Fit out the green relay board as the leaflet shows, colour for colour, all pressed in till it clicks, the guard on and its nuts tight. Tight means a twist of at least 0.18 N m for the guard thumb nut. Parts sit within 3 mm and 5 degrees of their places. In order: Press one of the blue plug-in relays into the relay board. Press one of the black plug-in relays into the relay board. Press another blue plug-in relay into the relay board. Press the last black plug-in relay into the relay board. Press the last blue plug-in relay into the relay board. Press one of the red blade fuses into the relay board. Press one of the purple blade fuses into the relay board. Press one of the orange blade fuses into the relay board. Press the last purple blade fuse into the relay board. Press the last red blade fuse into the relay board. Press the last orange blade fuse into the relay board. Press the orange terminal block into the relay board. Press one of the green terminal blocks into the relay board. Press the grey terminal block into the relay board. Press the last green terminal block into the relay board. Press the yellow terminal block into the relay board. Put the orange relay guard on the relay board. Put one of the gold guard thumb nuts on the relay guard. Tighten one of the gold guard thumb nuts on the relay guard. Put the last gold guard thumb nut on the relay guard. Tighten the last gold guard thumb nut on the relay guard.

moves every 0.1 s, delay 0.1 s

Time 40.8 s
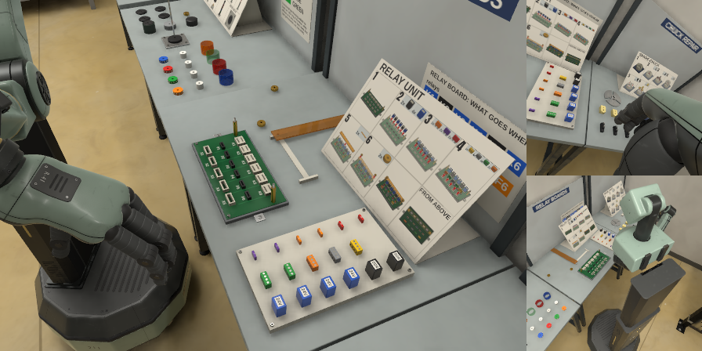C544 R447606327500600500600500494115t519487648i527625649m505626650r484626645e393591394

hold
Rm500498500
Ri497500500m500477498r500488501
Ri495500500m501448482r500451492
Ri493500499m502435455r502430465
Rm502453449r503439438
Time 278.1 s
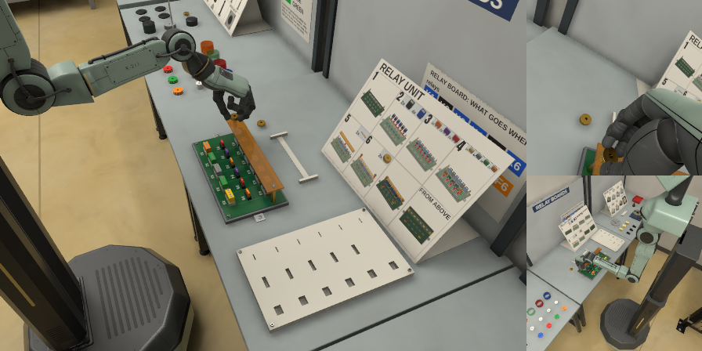C544 R476670488500600501600500505016t518538648i532572650m508573650r487551567e372613435

R500500501499529500500
R500501501499531500500
R501501501500534501500
R501500501500536501500t504515496i497491497m500495498r500501500
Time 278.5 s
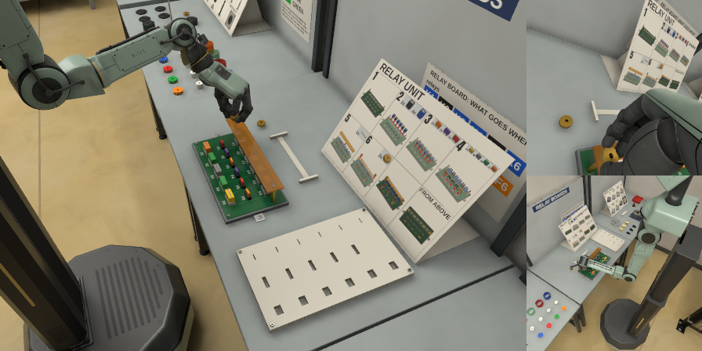C544 R476670488501600501592499460016t518538648i532572650m508573650r487551567e378613440

R501500501499538501500
R501500501499539501500
R501500501499539502500
R501500501500539502500
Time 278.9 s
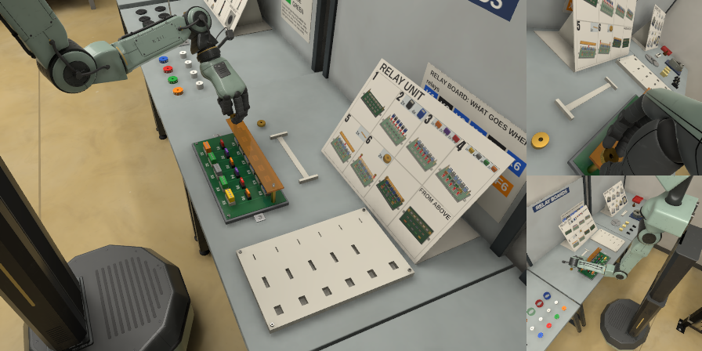C544 R476670488501600501554500416016t518537648i531573650m508573650r487552567e389610451

R501500501500533501500
R501500501499518501500
R501500500499506502500
hold
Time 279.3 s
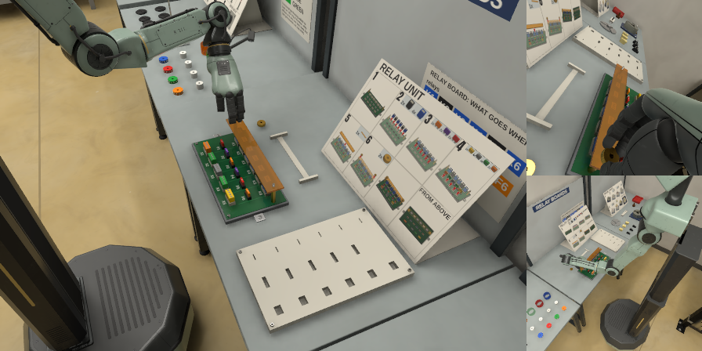C544 R476670488501600500519499402016t518537648i530573650m508573650r487552567e401605461

hold
R500500500500499501500t503510498i499494498m500497499
R500500500500498500500t501502500i500499500m500499500
R500499500500496500500t500499500i500501500m500501500
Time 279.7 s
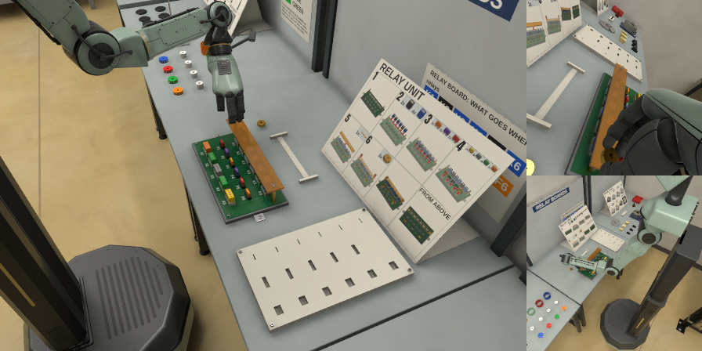C544 R476670488500600500519500402017t518537649i531573650m508573650r487552567e401605461

R500498500500491500500
R500499500501479500500t500500499i500501500m500501500
R499500500500468501500t500499500i500501500m500501500
R499500500500463500500t500496500i500504500m500504500
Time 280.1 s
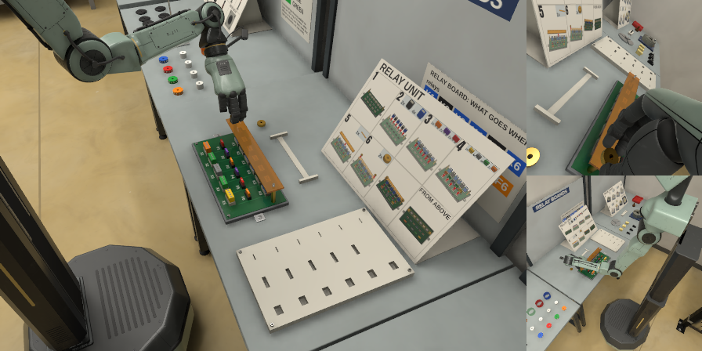C544 R476670488500600500542500409020t518535648i531574650m507575650r487552567e397607458

R499500500500461499500t500495500i500505499m500506499r500498504
R499501499500461499500t501497500i500504500r500499506
R499501499500462500500t501500500m501502500r500499506
R499500499501465500500r500499507
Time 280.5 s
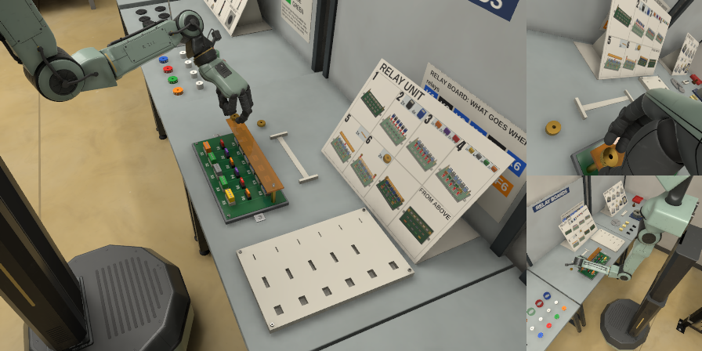C544 R476670488499600499585500448030t518531649i531579650m507581649r487550572e384612446

R499500500501467499500t501501500m500499500r500499506
R499500500501470499500m500499500r500498505
R500500499501472500500
R500501499501473500500
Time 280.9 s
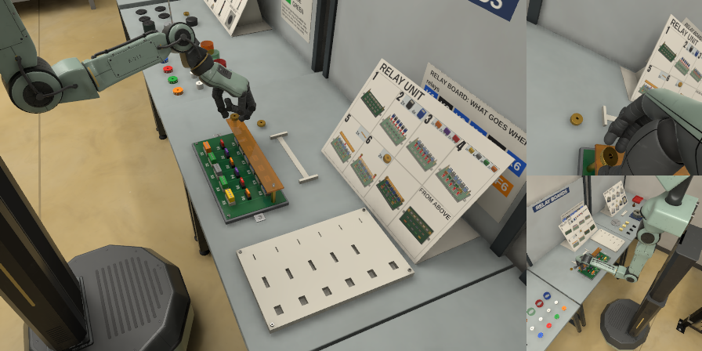C544 R476670488500600500599500489029t519532649i531580650m508580650r487549578e375613437

R500501499501474499500
R500500500501475499500
R500500500500476500500
R500500499500476500500
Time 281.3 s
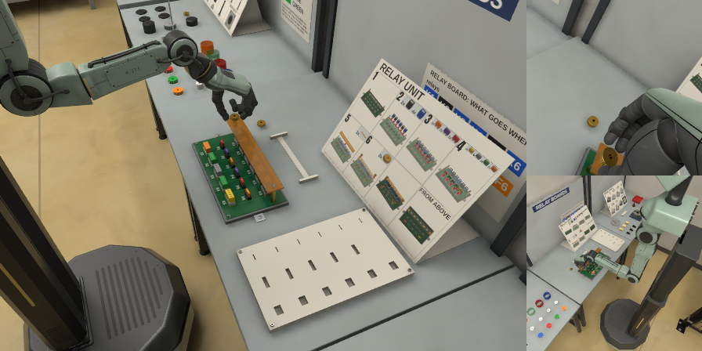C544 R476670488500600500594500534028t519532649i531580650m508580650r487548579e372613435

R500500499500476500500
R500501500500476500500
R501500500500475501500
R501500499500473501500
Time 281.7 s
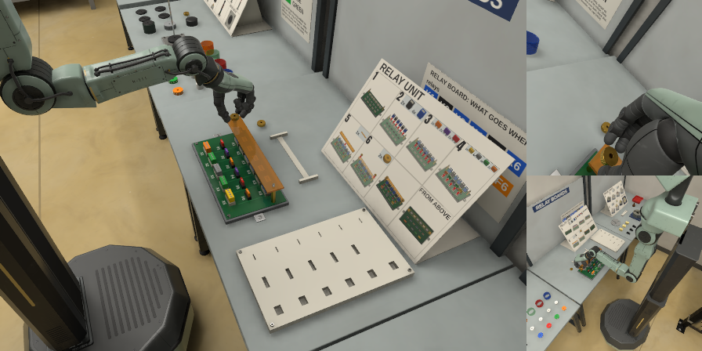C544 R476670488501600500575500566028t519532649i531580650m508580650r487548579e374613436

R500500499501472500500
R500500500500470500500
R501500500500467501500
R501500500500465501500
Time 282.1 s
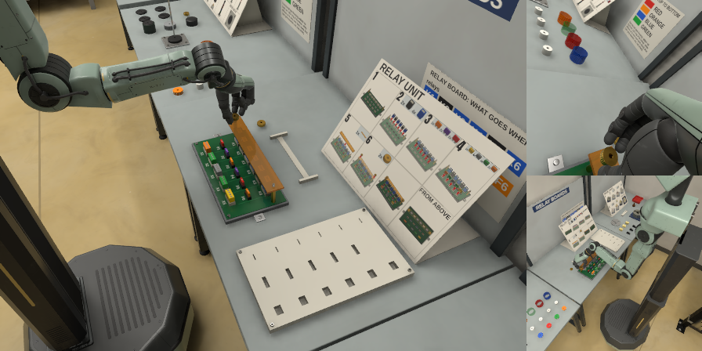C544 R476670487501600500538500592028t519532649i531580650m508580650r487548579e383612438

R501500500500463501500
R500500500499462501500
R501500500499462501500
R501500500499462501500
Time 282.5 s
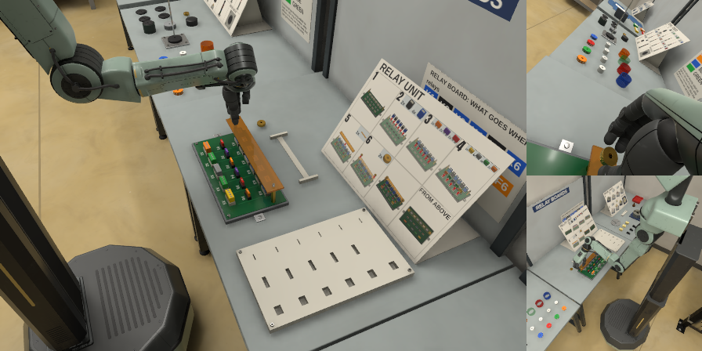C544 R476670487501600500482500598028t519532649i531580650m508580650r487548579e400609441

R500500500499462501500
R500500500499462501500
R500499500499462501500
R500499500499472501500
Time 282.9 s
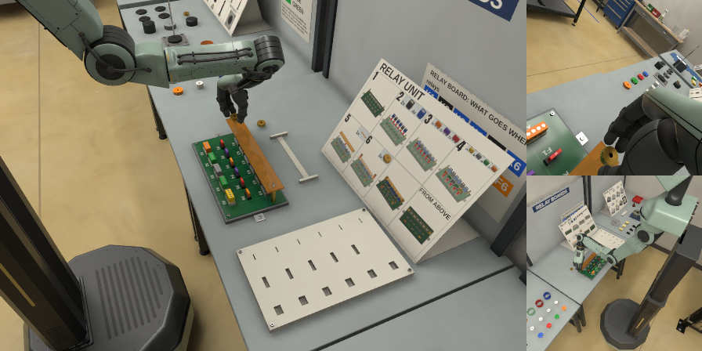C544 R476670488501600501431500572028t519532649i531580650m508580650r487548579e417602446

R500499500499487500500
R499500500499497500500
hold
Ri500498500
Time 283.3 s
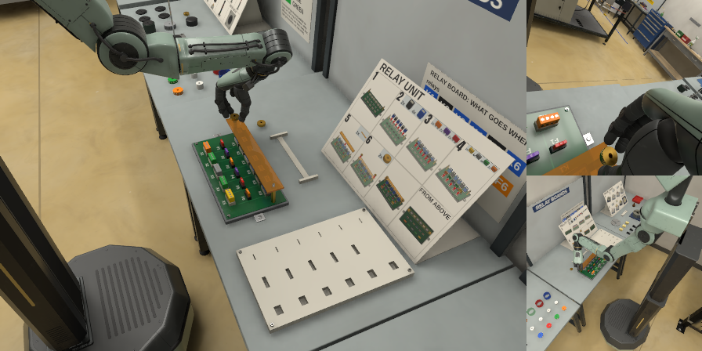C544 R476670488500600501418500558028t519532649i531580650m508580650r487548579e423598450

Rt500504500i500495500m500496500
R500501500500501500500t500505500i500494500m500495500
R500502500500502500500i500493500m500495500
R500501500500503500500t500504500i500498499m500495500
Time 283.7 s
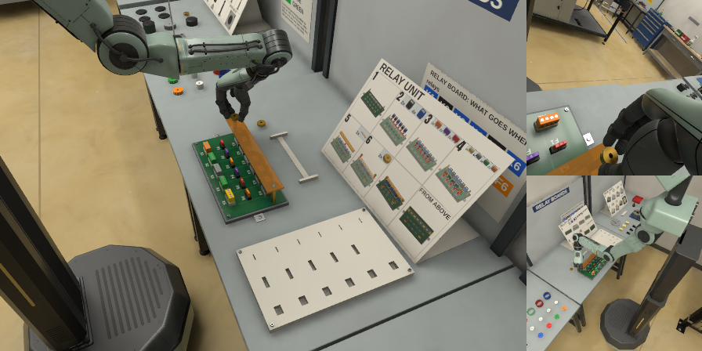C544 R476670488500600500419500559021t519536649i531575651m508576650r487548579e423598450

R500500500500512500500t500499500m500498500
R500500499500527500500t501505499i499495499m500498499
R500500499500536500500t501511497i499492499m500496498r500500497
R500500499500539500500t502516496i498490498m499493497r500500496
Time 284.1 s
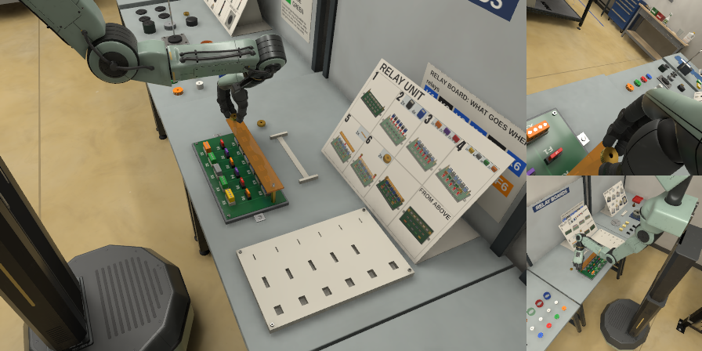C544 R476670488500600500433500574019t519536649i531574650m508575650r487548579e418601447

R500500499500539499500
R500501500500539499500t502515496i498490497m499491497r500500496
R500501500500539499500
R499500500500538499500m500493497r500500497
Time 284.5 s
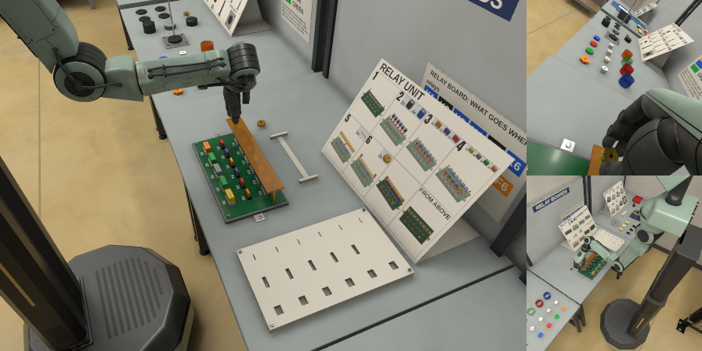C544 R476670488499600499494501600016t519538649i531573651m507573650r487548574e402608441

R499500500501537499500r500501497
R500501500501535499500
R500500500500533499500r500501497
R499500500500530499500
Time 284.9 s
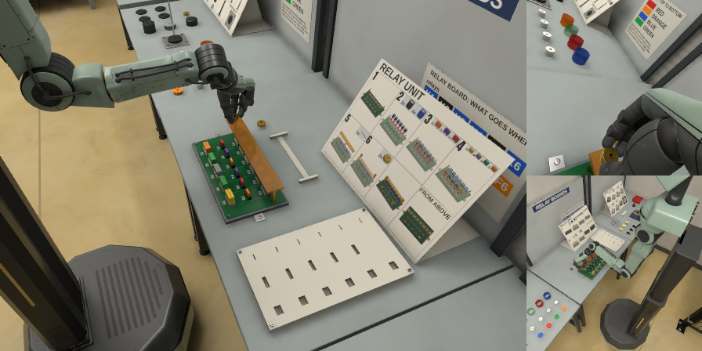C544 R476670488499600500548500588016t519538649i531573651m508573650r487549571e384612438

R500500500500528499500r500501498
R500500500500527500500
R500500500499526500500
R500500500499525499500t503515495r500502499
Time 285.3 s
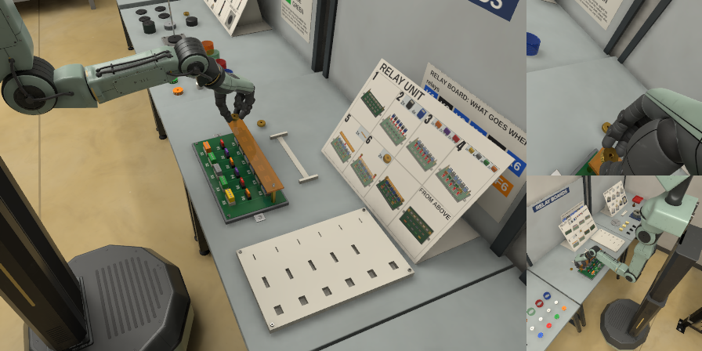C544 R476670488499600501581500559016t519538649i531573651m508574650r487550568e375613436

R500500500500524499500
R500500500500525500500
R499500500500525500500
R499500500500525500500
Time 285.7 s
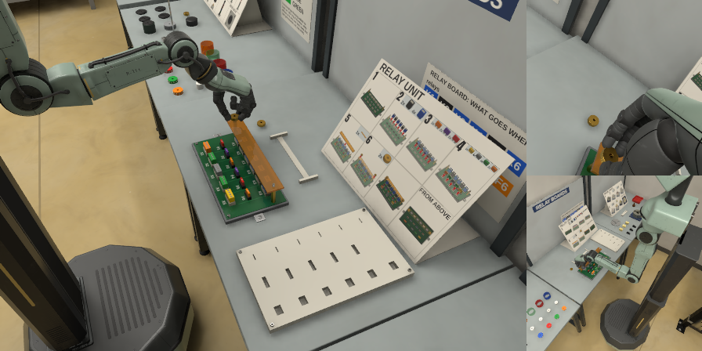C544 R476670488500600500596500529016t519538648i531573651m508573650r487552568e372613435

R500500500500526500500
R500500500499527500500
R500500501499529500500
R500500501500531501500
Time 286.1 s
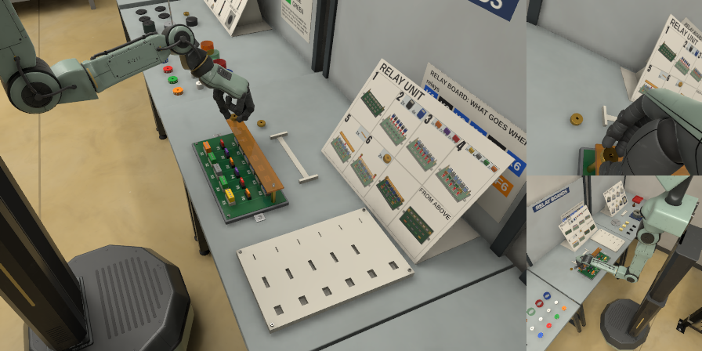C544 R476670488501600500599499484016t519538648i531573651m508573650r487552568e374613437

R500500501500533501500
R500500501500536501500
R500500501500538501500
R500500501500539501500
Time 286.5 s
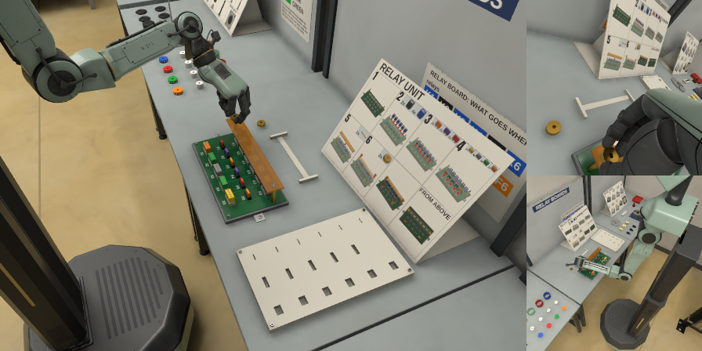C544 R476670488501600501581500442016t519538648i531573651m508573650r487552568e383612445

R501500501500539501500
R501500501500538501500
R501500500500533502500
R500500500500519502500
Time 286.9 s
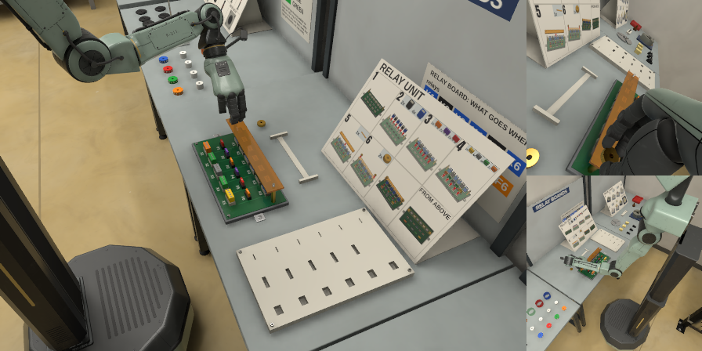C544 R476670488502600500528500404016t519537648i531572651m508573650r487552568e397607458

hold
hold
R500500500500499501500t502510498i499493498m500496499
R500500501500498501500t501504499i499497499m500498499
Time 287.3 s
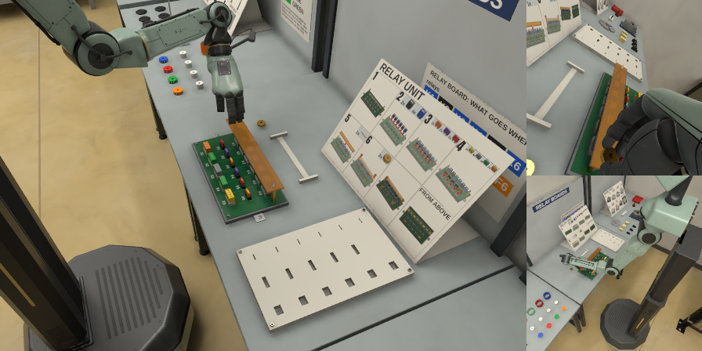C544 R476670488501600500518500402016t519537648i531572651m508573650r487552568e401605461

R500499500500496500500t499500500i499500500m500501500
R500498500500491500500i500501500
R499498500500479500500t500500499m500501500
R499499500501468500500t500499500i500501500m500501500
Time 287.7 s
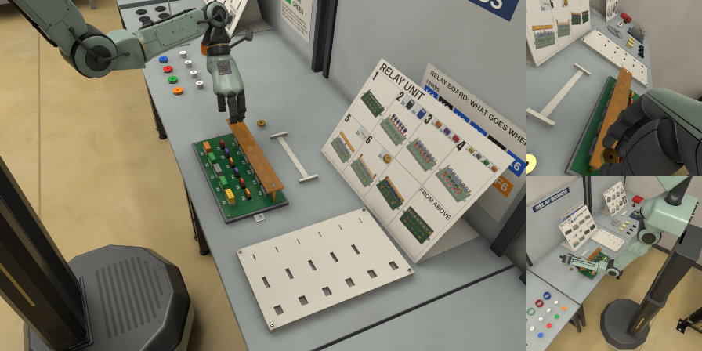C544 R476670488500600500530500405020t518536649i531574651m508575650r487552568e400606460

R499500500501463500500t500498500i500502500m500502500
R499500499500461499500t500495500i500504499m500505499
R499500499500461499500t500497500i500504499
R499501500500462499500t500499500m500502500r500499503
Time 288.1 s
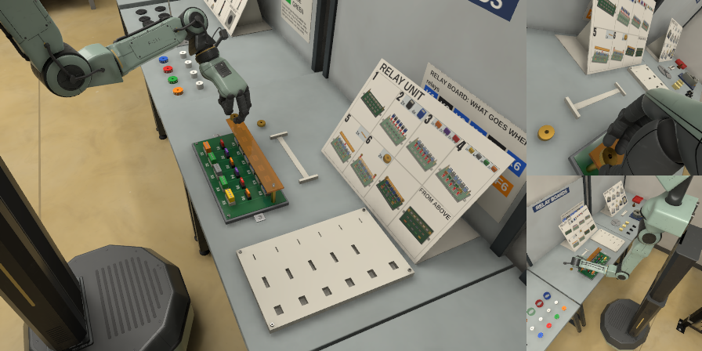C544 R476670488499600500572500430024t519534648i531576651m508577650r487552568e387611449

R500500500501465499500t501501500i500503500r500497507
R500500499501467500500i500501500m500500501r500497508
R499500499501469500500r500498508
R500500500501472499500
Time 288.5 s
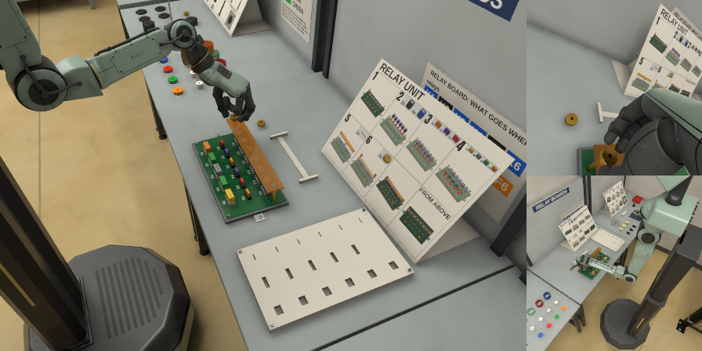C544 R476670488499600499599501484028t519533648i531580650m508580650r487549575e377613439

R500500500501474499500r500500503
R500500499501474499500r500500502
R500500499501475500500
R500500499500476500500
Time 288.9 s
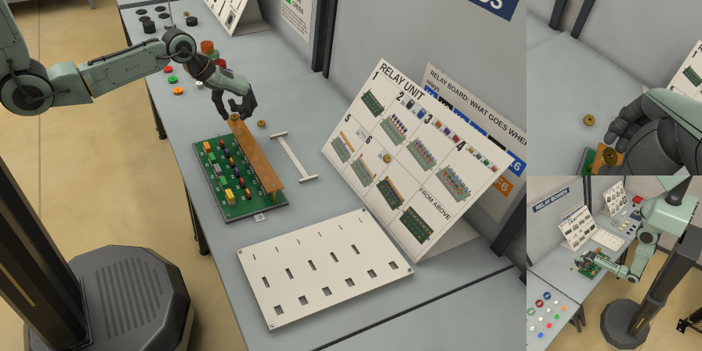C544 R476670488500600500597500525028t519533648i531580650m508580650r487548579e372613435

R500500500500476500500
R500501500501476500500
R500500499501476500500
R501500499500475500500
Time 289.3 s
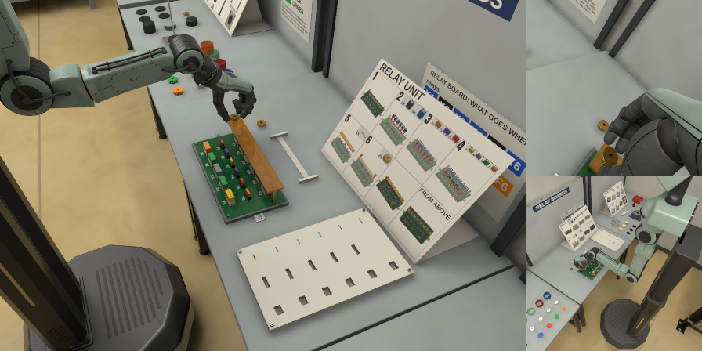C544 R475670488500600500581500559028t519533648i531580650m508580650r487548580e373613435

R501500500500473500500
R500500500500472501500
R501500500500470501500
R501500500500467500500
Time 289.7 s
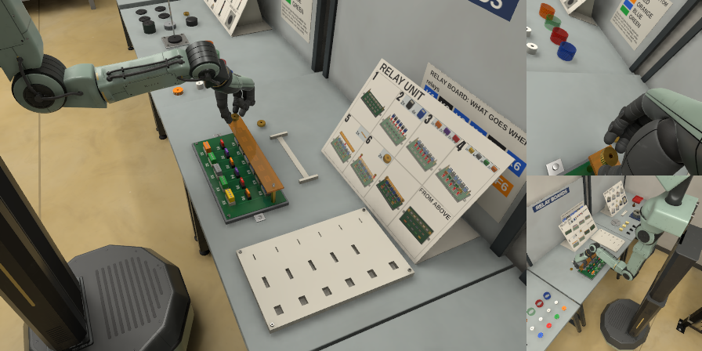C544 R476670488500600500550500587028t519533648i531580650m508580650r487548580e380613437

R501500499500465500500
R501500499499463501500
R500500500499462501500
R500500500500462501500
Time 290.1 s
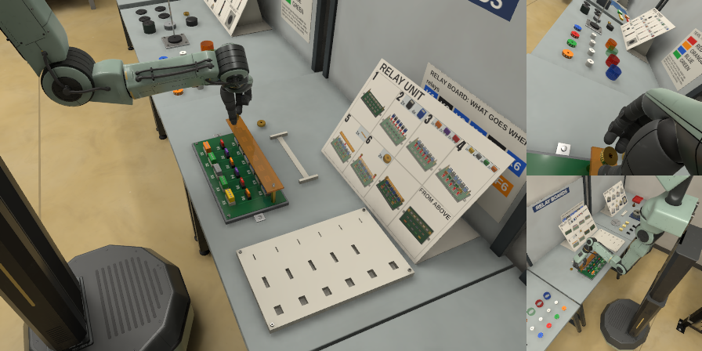C544 R476670487501600500497500600028t519533648i531580650m508580650r487548580e395610440

R501500500499462501500
R501499500499462501500
R500499501499462501500
R500500501499462501500
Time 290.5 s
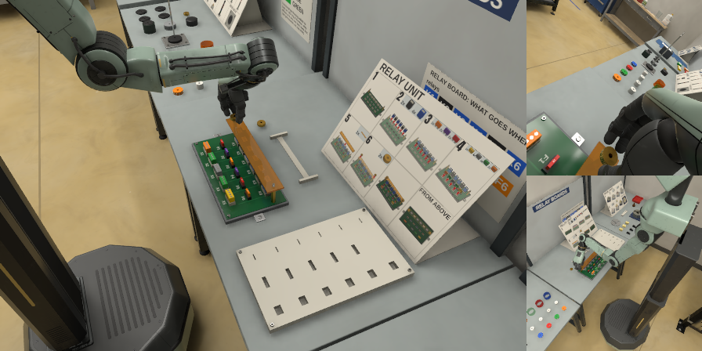C544 R476670487501600501442500581028t519533648i531580650m508580650r487548580e413604444

R500500500499472501500
R500499500499487501500
hold
hold
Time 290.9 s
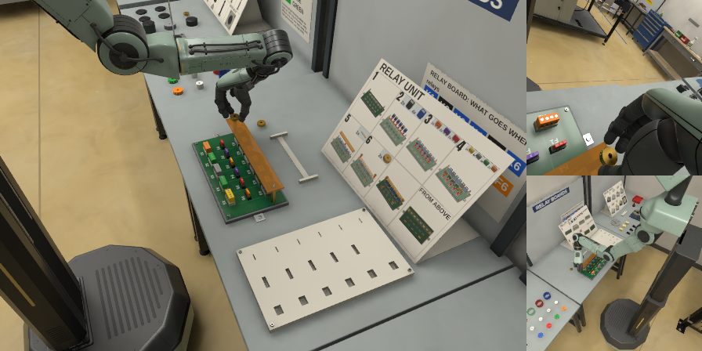C544 R476670488500600501418499557028t519533648i531580650m508580650r487548580e423598450

R499500499499501500500t500499501i500499500m500499500
R500502500t500503501i500496500m500496500
R500503500500501500500t500504500i500494500m500495500
R500501500500502500500t500506500i500494500m500495500
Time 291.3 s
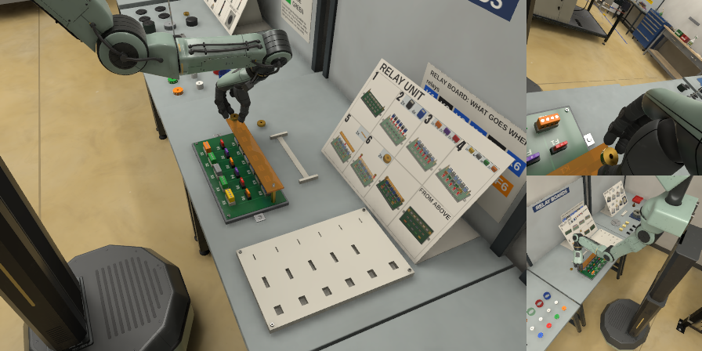C544 R476670488500600500419500558025t519534649i531578650m508578650r487548580e423598450

R500500500500505500500t500506500i499494500m500495500
R500500500500518500500t500500499i499497500m500498500
R500500499500532500500t501505498i499497499m500497498r500500499
R499501499500538499500t501511496i499494497m500495497r500500496
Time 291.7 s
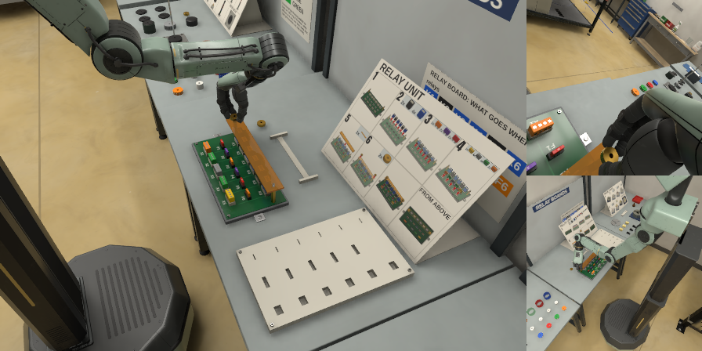C544 R476670488500600500432500573019t519536649i531574651m508574651r487548580e420600448

R500500499500539499500t502516495i499493497m500493496
R500500500500539500500t502515496r500500496
R500500500501539500500m500492497r500500497
R499499500501539499500t502513497r500500497
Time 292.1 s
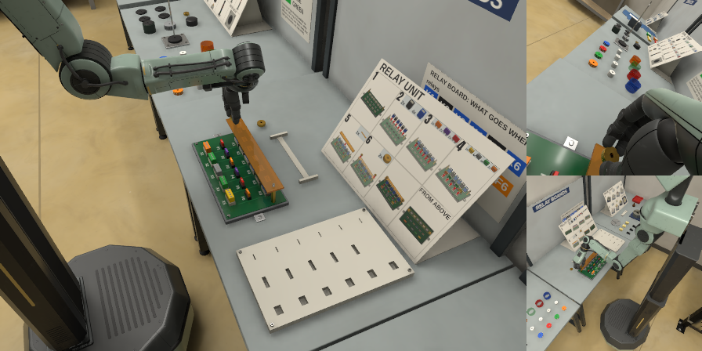C544 R476671487499600499478500597017t519538648i531573650m508574649r487549576e404607442

R499499500500538499500i498493498r500500497
R499500500500536499500r500501497
R500500500500534499500
R500500500500532499500r500501497
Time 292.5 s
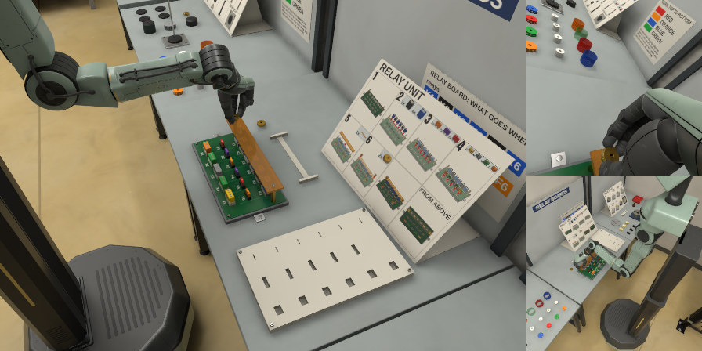C544 R476671487499600500535500594017t519538648i531574650m508574650r487549572e387612438

R499500500500530499500
R499500500500528499500
R500500500500526499500r500501498
R500500500500525499500
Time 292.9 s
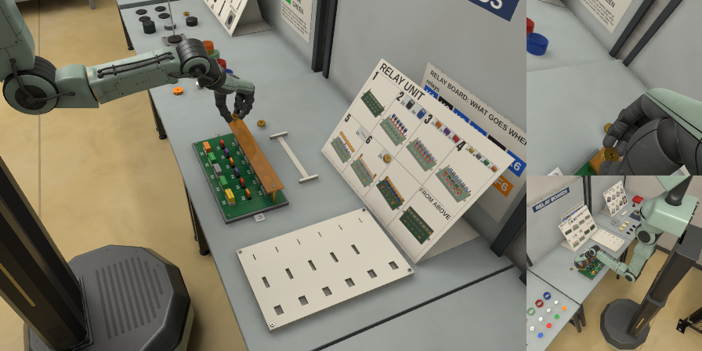C544 R476671488500600500577500564017t520538648i530574650m508574650r487550569e375613436

R500500500500525500500
R500500500500525500500
R500500500499524500500
R500500500499524500500
